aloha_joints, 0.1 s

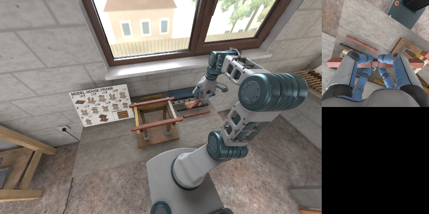R joints 77 -63 2 108 -1 71 -85, 414 -235 308, 0 1 -100, 31 95 0, 26, tips 0 -22 156, 21 0 156, 0 24 157, -24 0 157. Torso joints 576. Base. Head -14 52. Camera 13 144 822, 60 -15 -78, -25 -97 0
[1.341, -1.106, 0.026, 1.878, -0.016, 1.241, -1.477, 0.16, 0.000, -0.022, 0.156, 0.021, 0.000, 0.156, 0.000, 0.024, 0.157, -0.024, 0.000, 0.157, 0.576, 0.000, 0.000, 0.000, -0.251, 0.902]

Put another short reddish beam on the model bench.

[1.359, -1.035, 0.068, 1.846, 0.011, 1.226, -1.443, 0.07, 0.000, -0.016, 0.155, 0.010, -0.002, 0.151, 0.003, 0.014, 0.153, -0.015, -0.002, 0.153, 0.576, 0.000, 0.000, 0.000, -0.253, 0.901]
